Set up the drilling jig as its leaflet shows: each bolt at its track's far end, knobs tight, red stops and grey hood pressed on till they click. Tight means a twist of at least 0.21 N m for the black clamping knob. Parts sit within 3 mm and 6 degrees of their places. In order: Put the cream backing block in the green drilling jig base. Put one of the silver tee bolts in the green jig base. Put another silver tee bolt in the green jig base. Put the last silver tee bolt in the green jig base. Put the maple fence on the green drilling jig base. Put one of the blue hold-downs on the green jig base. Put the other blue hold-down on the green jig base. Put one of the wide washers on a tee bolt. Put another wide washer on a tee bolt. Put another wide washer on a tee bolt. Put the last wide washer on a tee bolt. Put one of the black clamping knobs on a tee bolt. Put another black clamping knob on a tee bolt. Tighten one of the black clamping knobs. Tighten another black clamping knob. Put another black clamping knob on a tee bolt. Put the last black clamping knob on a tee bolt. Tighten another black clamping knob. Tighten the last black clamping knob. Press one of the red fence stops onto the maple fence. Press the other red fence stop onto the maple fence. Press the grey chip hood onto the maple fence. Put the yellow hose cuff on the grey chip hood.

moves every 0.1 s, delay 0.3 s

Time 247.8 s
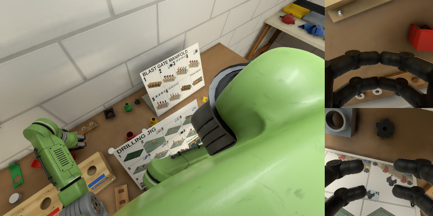C559 R498672262501600499436500423033t519476631i518525631m482524631r482476631e565626293 L392679299497600509406500467000t518507631i518494630m482494632r482506632e439635235

L523499467
L516500477497501499500
L510501486
L504501493
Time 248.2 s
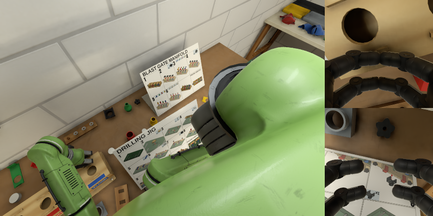C559 R498672262501600499436500423033t519476631i518525631m482524631r482476631e565626293 L405677280498600504406500467000t518507630i518495630m482494631r482506631e450636219

hold
hold
hold
L493501511
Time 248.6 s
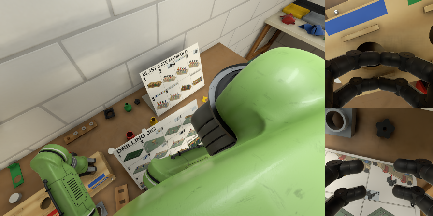C559 R498672262501600499436500423033t519476631i518525631m482524631r482476631e565626293 L410677273499600502405500468000t518507630i518495630m482494631r482506631e454635213

L483501523501499500500t500501499i500501498m500503497r500497497
L473501534503499501500t500509502i500491500m500492499r500508499
L467502541504500501500t500515501i500483501m500483500r500516500
L464502546504500501500t500515501i500483501m500483500r500517500
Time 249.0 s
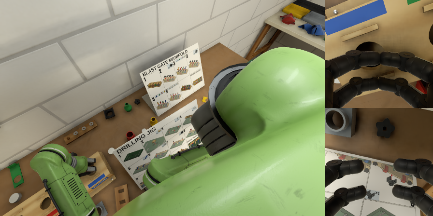C559 R498672262501600499436500423033t519476631i518525631m482524631r482476631e565626293 L409678275499600502405500468000t518507630i518495630m482494631r482506631e453635215

L464501548504499502500t500509500
L464500548504499502500
L465499548505499502500
L466500548505499502500t500500499
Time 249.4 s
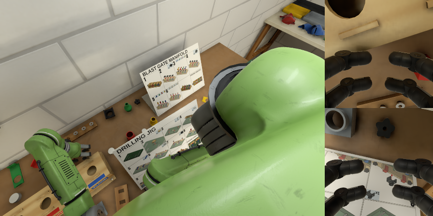C560 R498672262501600499436500423033t519476631i518525631m482524631r482476631e565626293 L396679291499600506406501467023t518521631i518481630m482481631r482519631e442635230

L467502547505500502500
L471505540505500502500
L477509531
L487513517
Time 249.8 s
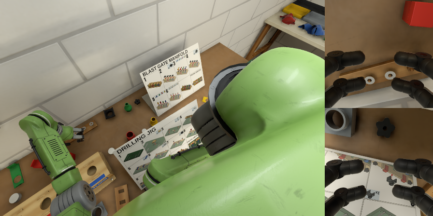C560 R498672262501600499436500423033t519476631i518525631m482524631r482476631e565626293 L381679311497599510406501466032t518524631i518476630m482476631r482524630e429630247

L495513506502500501500
L500509499
L501503499
hold
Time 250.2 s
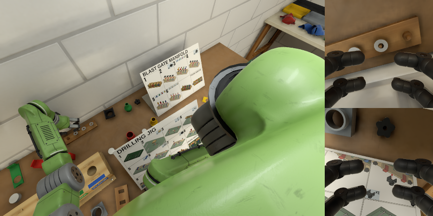C560 R498672262501600499436500423033t519476631i518525631m482524631r482476631e566626293 L371684325496599513406501466032t518524630i518476630m482476631r482524630e421624257

hold
hold
L498508503
L496517505
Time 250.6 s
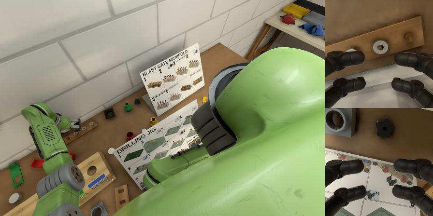C560 R498672262501600499436500423033t519476631i518525631m482524631r482476631e565626293 L371686326495599514406501466032t518524630i518476630m482476631r482524630e421624257

L496519505501500501500
L498518503
L500514501
L501509499
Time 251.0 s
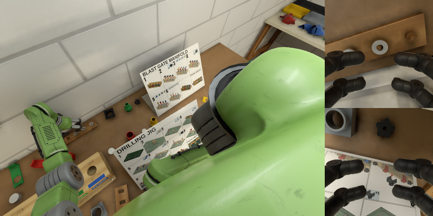C560 R498672262501600499436500423033t519476631i518525631m482524631r482476631e565626293 L370690327496599514406501466032t518524630i518476630m482476631r482524630e420623258

hold
L500501499
hold
hold
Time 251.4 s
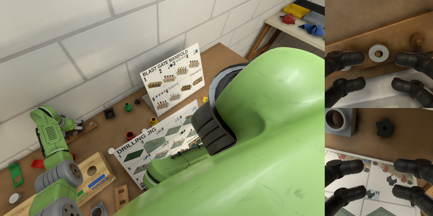C560 R498672262501600499436500423033t519476631i518525631m482524631r482476631e566626293 L369696328495599515406500466032t518524630i518476630m482476631r482524630e420623259

Lt500497500i500502500m500503500r500497500
Lt500495500i500505500m500505500r500495500
Lm500505500
Lt500497500i500505500m500505500r500495500
Lt500498500i500505500m500505500r500495500
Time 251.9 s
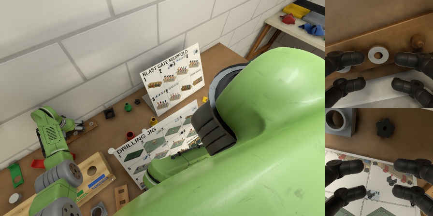C560 R498672262501600499436500423033t519476631i518525631m482524631r482476631e565626293 L369696328495599515406500466029t518522630i518477630m482477631r482523630e420623259

Lt500498500i500505500m500505500r500495500
Lt500497500i500499500m500505500r500495500
Lt500501500i500498500m500505500r500495500
Lm500505500r500495500
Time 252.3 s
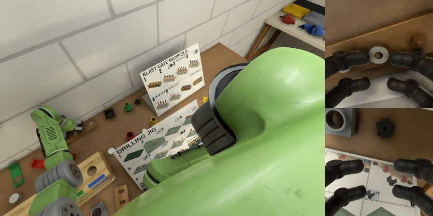C560 R498672262501600499436500423033t519476631i518525631m482524631r482476631e565626293 L369696328495599515406500466020t518519630i518482630m482483631r482518630e420623259

Lm500505500r500495500
Lm500505500r500495500
Lm500505500r500495500
Lt500498500m500502500r500498500
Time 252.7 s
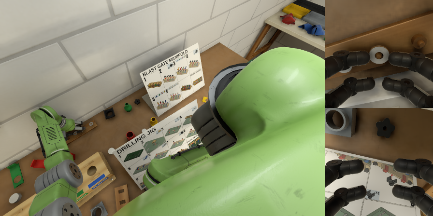C560 R498672262501600499436500423033t519476631i518525631m482524631r482476631e565626293 L369696328495599515406500466020t518518630i518482630m482489631r482512631e419623259

Lt500495499i500504499m500503498r500497498
Lt500496500i500502500m500503499r500497499
Lt500497501m500503500r500497500
Lt500497499i500503498m500503498r500497498
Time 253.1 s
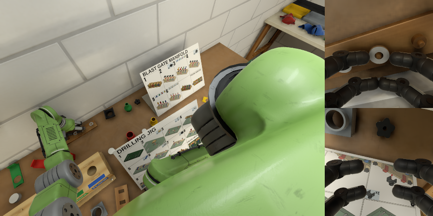C560 R498672262501600499436500423033t519476631i518525631m482524631r482476631e565626293 L369696328495599515406500466020t518518630i518482630m482493631r482507631e420623259

L501499499t500496498i500506497m500506496r500495496
L501498499
L500496499t500495498i500507497m500506497r500494497
L500494499
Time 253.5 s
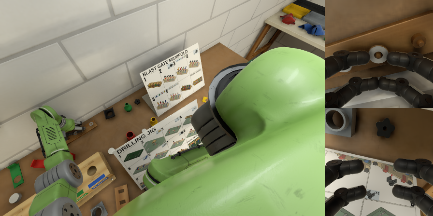C560 R498672262501600499436500423033t519476631i518525631m482524631r482476631e565626293 L369696328495599515406500466018t518516631i518482631m482494631r482506631e419623259

L500493498
L501492499
L501492499
hold
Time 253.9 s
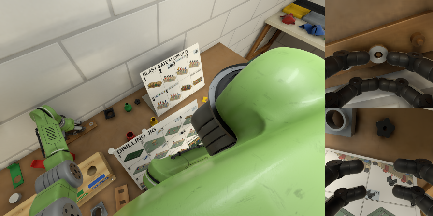C560 R498672262501600499436500423033t519476631i518525631m482524631r482476631e565626293 L369695328495599515406500466017t518516631i518482631m482494630r482506630e420623259

hold
hold
L500483499
L503468496500500499500
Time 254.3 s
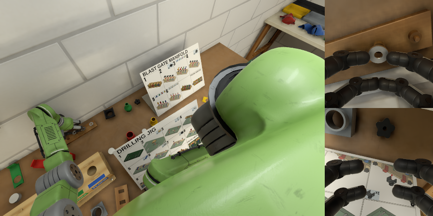C560 R498672262501600499436500423033t519476631i518525631m482524631r482476631e565626293 L369692328495599515406500466017t518516631i518482631m482494630r482506630e420623259

L515469480
L529479461
L537488450
L539493447
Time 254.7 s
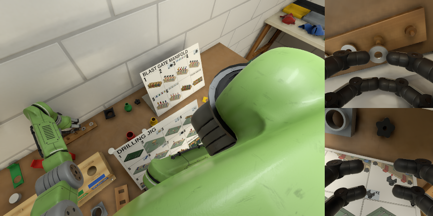C560 R498672262501600499436500423033t519476631i518525631m482524631r482476631e566626293 L370686327495599515406500466017t518515631i518482631m482494630r482506630e421623258

L540496447
L540497448
L540497448
L539496449
